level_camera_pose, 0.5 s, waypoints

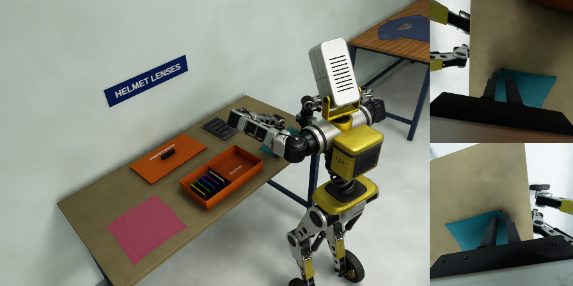R 391 1195 1575, 0 100 0, 64 0 -77, 20. L 208 1194 1421, 0 100 0, -64 0 77, 20. Base. Camera 1215, -7 61 79, 99 11 0
R598799644500600500564500423020 L552798605500600500436500577020 B500500500

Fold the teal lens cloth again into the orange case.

R601788642 L555787605500600500442500582020
